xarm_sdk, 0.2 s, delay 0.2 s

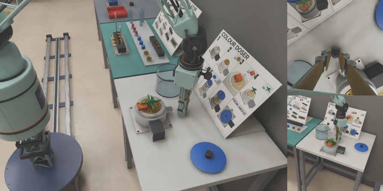R 778 -312 34, 0 0 -100, -64 -77 0, 28. Base. Camera 426 -978 786, 18 71 -68, 97 -24 1
arm.set_servo_cartesian([778.4, -311.7, 33.9, 180.0, 0.1, -40.1])
arm.set_gripper_position(133)
base.move(0.0, 0.0, 0.0)

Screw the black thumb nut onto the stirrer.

arm.set_servo_cartesian([776.0, -312.1, 91.4, 180.0, 0.1, -40.1])
arm.set_gripper_position(3)
